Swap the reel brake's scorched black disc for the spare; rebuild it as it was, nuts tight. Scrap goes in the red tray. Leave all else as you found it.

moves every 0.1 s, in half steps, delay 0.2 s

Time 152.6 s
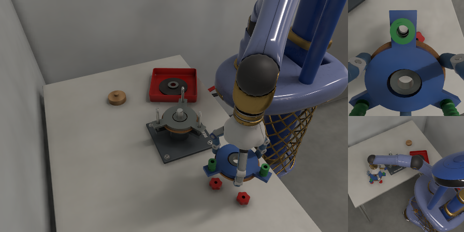C544 R539635351500600500578500438099t500441647i550529647m451528647e570549423

R443458579e494468548
R439474584
R438486588
R437492590
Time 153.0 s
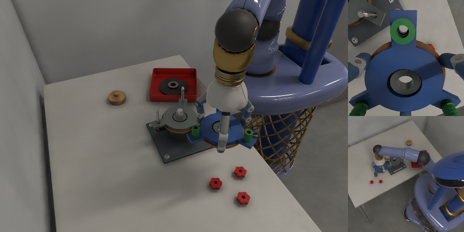C544 R529622365501600499578499438099t500441647i550529647m451527647e568541435

R439494586
R442494581
R454502570
R465512552
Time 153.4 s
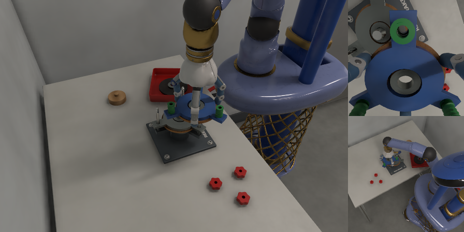C544 R515621384501600499578499438099t500441647i550529647m451527647e565537445

R481520528
R493522510i452470483m550475482
R499510502
R502498501
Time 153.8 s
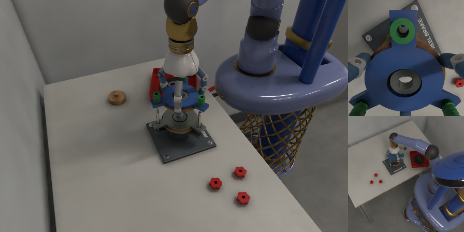C544 R507625395501600500578499438099t500441647i550529647m451527647e563535448

hold
hold
R500500500500502500500
R498504499500504500500
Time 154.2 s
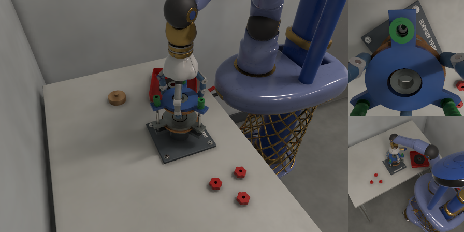C544 R507627395501600500578500438099t500441647i551528647m452528647e562536448

R498506499
R499504502
R501500502
Ri450472482m548474482
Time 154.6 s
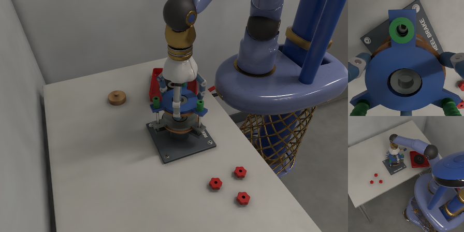C544 R506629395501600500577500436099t500441647i551528647m452528647e562536447

hold
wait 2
R500500500
R502508501
R502510501
